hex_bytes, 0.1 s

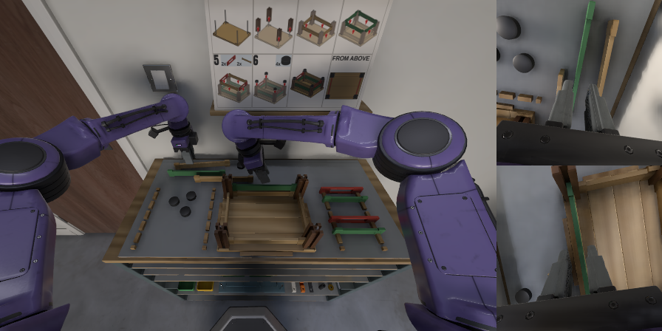R 54 454 384, 37 93 0, -1 0 -100, 24. L -223 481 495, 0 100 0, 1 0 100, 20. Base. Camera 593, 0 72 69, 100 0 0

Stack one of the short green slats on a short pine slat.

8598097E38007D3800BF4800800800800800800C8B800800800
